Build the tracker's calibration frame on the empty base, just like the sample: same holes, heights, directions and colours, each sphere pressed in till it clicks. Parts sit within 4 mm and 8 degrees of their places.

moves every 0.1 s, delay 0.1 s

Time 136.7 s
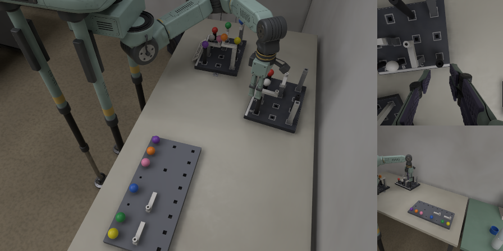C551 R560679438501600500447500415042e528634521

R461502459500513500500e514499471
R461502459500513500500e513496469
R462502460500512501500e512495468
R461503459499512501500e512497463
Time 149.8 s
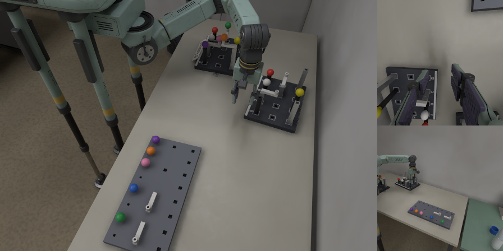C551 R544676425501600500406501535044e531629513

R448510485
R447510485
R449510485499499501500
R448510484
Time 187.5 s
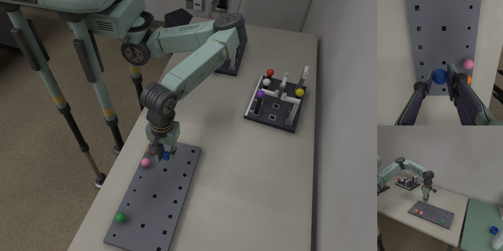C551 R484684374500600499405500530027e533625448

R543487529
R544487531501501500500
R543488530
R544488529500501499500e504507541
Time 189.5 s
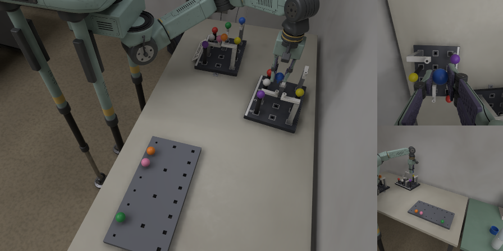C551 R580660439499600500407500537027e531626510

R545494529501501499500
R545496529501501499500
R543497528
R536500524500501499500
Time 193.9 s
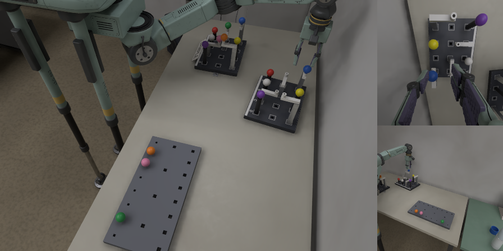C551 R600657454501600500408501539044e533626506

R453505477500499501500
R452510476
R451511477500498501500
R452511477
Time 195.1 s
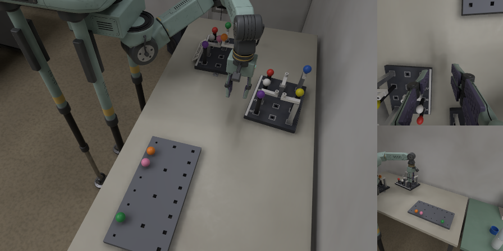C551 R538669425501600501406501534044e527623514

R451512476e510502480
R451512477500499501500e515509474
R452512477e513504471
R453512476499499501500e513505466
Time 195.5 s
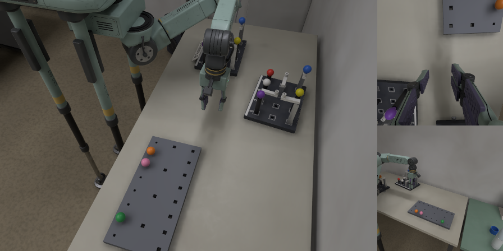C551 R518674416501600501405501532044e531622505

R452513476499499501500e514509461
R453514477500499501500e510503459
R453514477500499501500e509504454
R453515477e508509450
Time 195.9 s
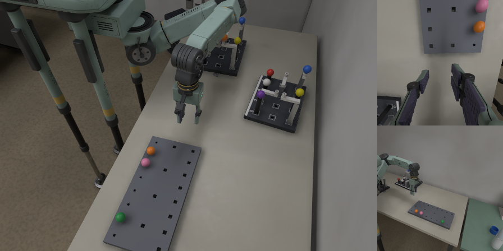C551 R497680406501600501405500531044e536624489

R453517477499499500500e503505449
R453519477e501508446
R457519479500499501500e499514446
R463522482500499501500e496513453
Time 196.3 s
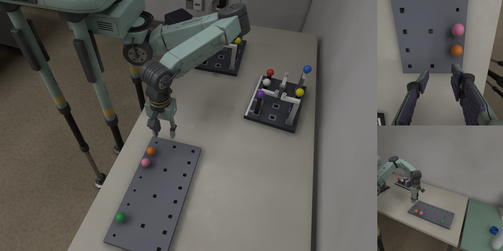C551 R476687396501600500404501529044e537626466

R471524486
R482524492
R493520497
R499512499
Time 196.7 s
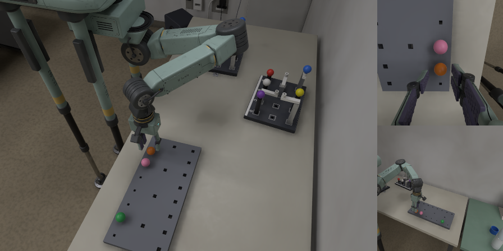C551 R466697391501600501404500529044e535630449

hold
hold
R501500500
hold
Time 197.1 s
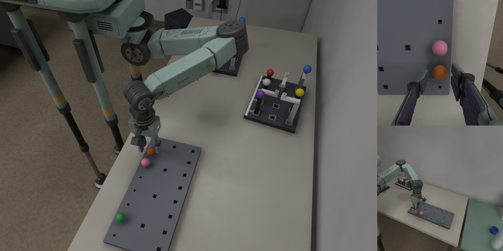C551 R466699391500600500404500529044e535631448

hold
R500506500
R501512500
R501513500
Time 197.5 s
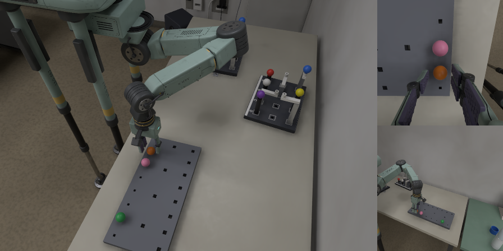C551 R466700391500600500404500529044e535632448

R500509500
hold
hold
R500500501500499500460
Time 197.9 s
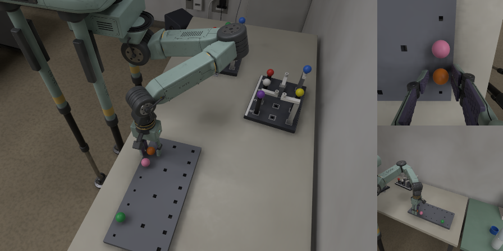C551 R466704391500600500404500529044e535634448

R500500501500499500460
R500500500500500500460
R500500500500501500462
hold
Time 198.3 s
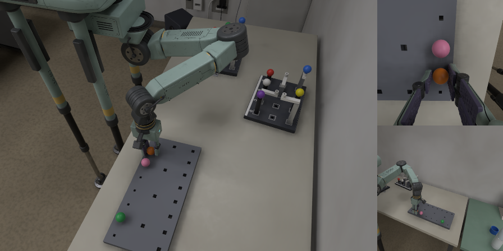C551 R466704391500600500404500528028e536634448

hold
hold
hold
R500499500
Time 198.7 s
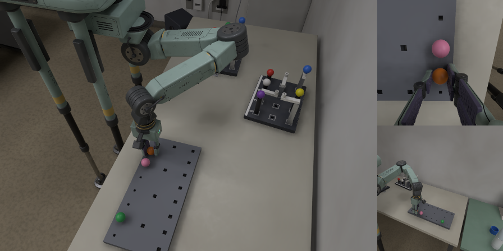C551 R466704391500600500404500528027e536634448

R500491500
R502481500
R511474503
R522471507
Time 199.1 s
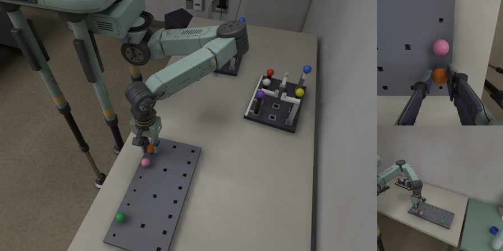C551 R466701391500600500404500529027e535632449

R533472511500501500500
R542472515
R546475516500501500500
R548478517501501500500e505507544
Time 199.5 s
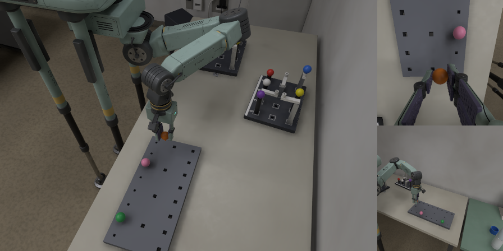C551 R482687397500600499404500530027e538629464

R547480516501501500500
R548481516501502499500
R549482517
R549483517500501499500e494496535
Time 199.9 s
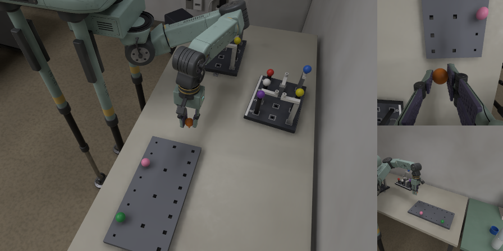C551 R503678403500600500405500532027e540632483

R549484517500501500500e491489533
R550483517500502500500e492493528
R549484517
R550485517501501499500e492493519
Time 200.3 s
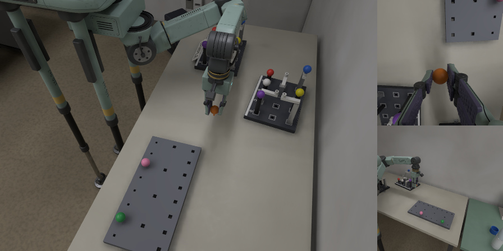C551 R524670411499600499406499534027e537630497

R549486517501501499500e490485516
R550485517500502499500e492489513
R550486517e496497508
R550487517500501499500e499501503
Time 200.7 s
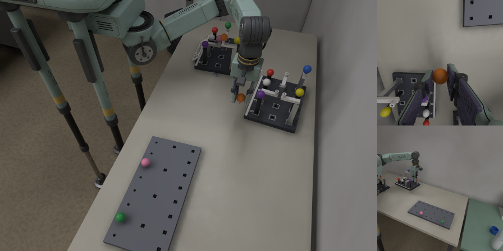C551 R545664418499600500407499536027e534627504

R551487517501501499500
R550488517
R549490517500501499500
R547493516500502499500
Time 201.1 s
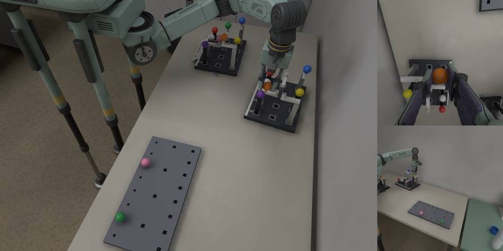C551 R567658425499600500407499537027e534627504

R541498513
R531504509e498492495
R518511505e497494501
R507515502e499501504
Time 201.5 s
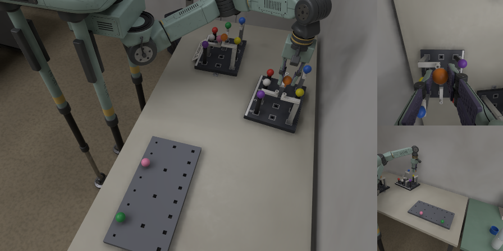C551 R583658431499600500408499538027e534626501

R502512500500501499500
hold
hold
R499500499
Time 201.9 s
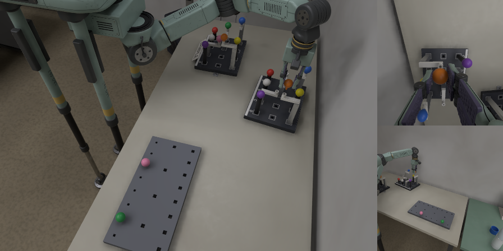C551 R584662431500600500408500539027e534626502

R500502499
R500506500
R499511500
R499511500
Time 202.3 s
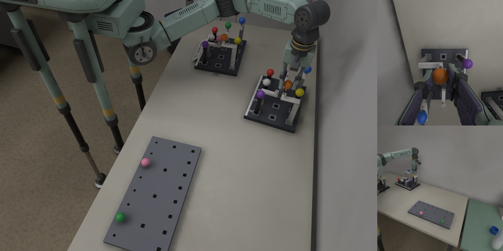C551 R584663431500600500408500539027e534627502

R500509500
R500508500
R500507500
R500504500
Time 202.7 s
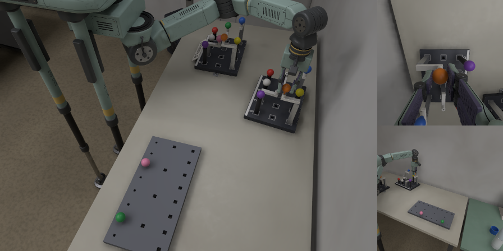C551 R584668431500600500408500539027e535629503

hold
R500500500
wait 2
R500503500
R500505500
R500507500
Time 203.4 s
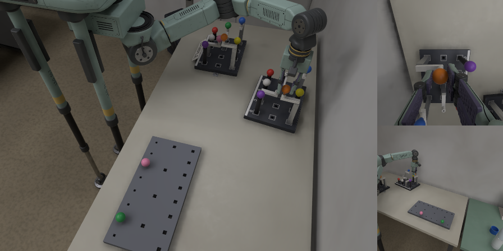C551 R584669431500600500408500539027e535630504

R500507500
R500505500
hold
hold
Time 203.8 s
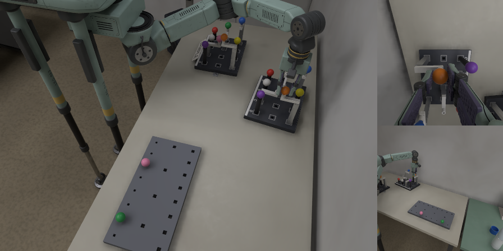C551 R584670431501600500408501539027e535630504

R501501500
R500499500500500501517
hold
R500499500500500500500
